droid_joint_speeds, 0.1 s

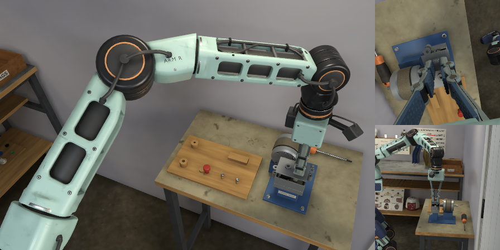R joints 17 60 -66 74 53 78 27, 405 -467 136, 0 -2 -100, -95 31 0, 13. Torso joints 330. Base. Camera -95 -310 773, 69 15 -71, 14 -99 -8

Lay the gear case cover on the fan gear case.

[0.00, 0.02, 0.03, 0.02, 0.01, -0.04, 0.00, 1.00, 0.000, 0.000, 0.000, 0.00]
